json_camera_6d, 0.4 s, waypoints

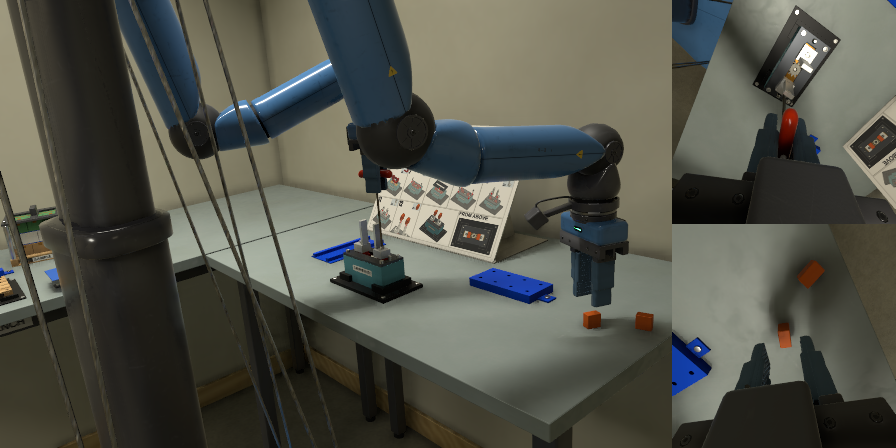R 396 106 885, 10 96 27, 23 24 -94, 34. L 77 -74 1077, 11 96 26, 53 -28 80, 16. Base. Camera 1238, -10 -96 -27
{"right": {"position": [0.396, 0.106, 0.885], "rotation": [0.967, -0.161, 0.199, 0.234, 0.241, -0.942], "gripper": 0.034}, "left": {"position": [0.077, -0.074, 1.077], "rotation": [-0.842, -0.054, 0.537, 0.529, -0.279, 0.801], "gripper": 0.016}, "base": [0.000, 0.000, 0.000]}

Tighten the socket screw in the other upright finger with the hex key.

{"right": {"position": [0.395, 0.106, 0.885], "rotation": [0.967, -0.161, 0.199, 0.234, 0.242, -0.942], "gripper": 0.034}, "left": {"position": [0.077, -0.072, 1.078], "rotation": [-0.789, -0.081, 0.610, 0.606, -0.272, 0.748], "gripper": 0.009}, "base": [0.000, 0.000, 0.001]}
